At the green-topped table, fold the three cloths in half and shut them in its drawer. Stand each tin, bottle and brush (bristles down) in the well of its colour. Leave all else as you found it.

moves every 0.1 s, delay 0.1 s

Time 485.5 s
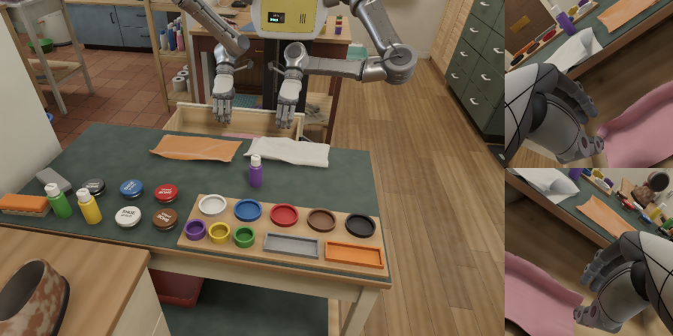C539 R479647507503599487483488402028t515529634i525573635m507573635r489573631e431530532 L527647498493599489517512598027t515470634i525427635m507427635r489427631e622601514

R502523513505500499500 L502523512504500499500m500501500e500510506
R502524511504500499500 L502524510503500499500e501509506
R501523507 L502523507e501509506
R501521505 L501521505501500500500e501509506
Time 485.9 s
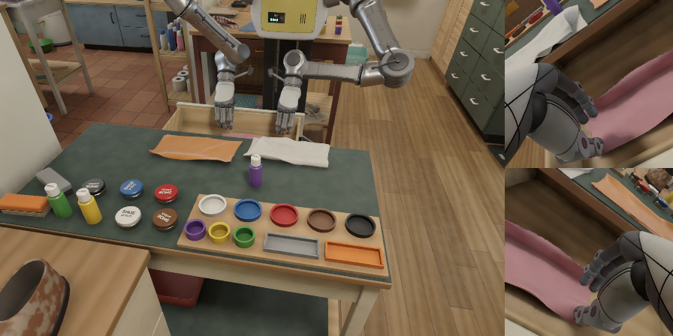C539 R480656512504600495483496402028t515528634i525572635m507572635r489573631e432538530 L527657504494600496517505598027t515471634i525427635m507428635r489427631e623605517

R501518503 L500519504
R501515502 L500515502
R500511502 L501513502
R500508502 L501509502
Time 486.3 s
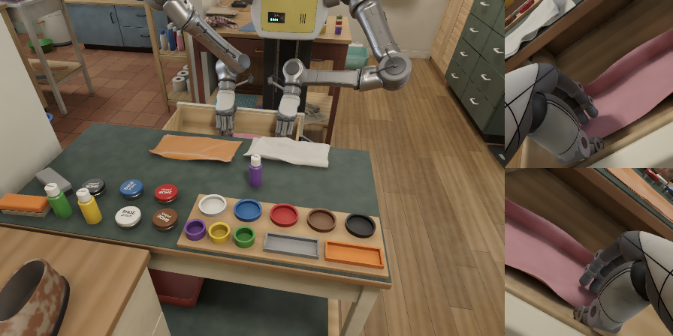C539 R480665513505600496483497402028t515528634i525572635m507572635r489573631e432546528 L528665505494600498517503598027t515470634i525427635m507428635r489427631e623609520

L501504502
hold
R500501500
hold
